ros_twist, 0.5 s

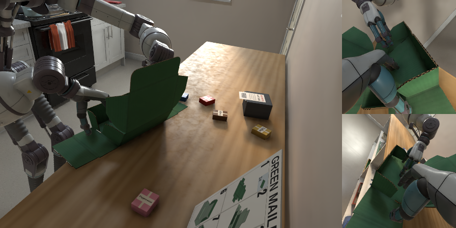R 612 -193 913, 23 -2 -97, 36 93 6, 81, tips 21 8 153, 30 108 155, 6 110 155. L 697 9 872, 20 -6 -98, 19 98 -2, 116, tips 23 11 151, 30 -122 156, 6 -130 155. Base. Camera 1086 -781 1416, -29 80 -52, 92 38 7

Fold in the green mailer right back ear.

right_twist: {linear: {x: 0.003, y: 0.001, z: 0.000}, angular: {x: -0.03, y: -0.01, z: 0.01}}
right_gripper: {position: 0.080}
right_thumb: {thumb_x: 0.000, thumb_y: 0.000, thumb_z: 0.000}
right_index: {index_x: 0.000, index_y: 0.000, index_z: 0.000}
right_middle: {middle_x: 0.000, middle_y: 0.000, middle_z: 0.000}
left_twist: {linear: {x: 0.000, y: 0.000, z: 0.000}, angular: {x: 0.00, y: 0.00, z: 0.00}}
left_gripper: {position: 0.101}
left_thumb: {thumb_x: 0.000, thumb_y: 0.000, thumb_z: 0.000}
left_index: {index_x: 0.000, index_y: -0.005, index_z: -0.001}
left_middle: {middle_x: 0.000, middle_y: 0.000, middle_z: 0.000}
cmd_vel: {linear: {x: 0.000, y: 0.000}, angular: {z: 0.000}}
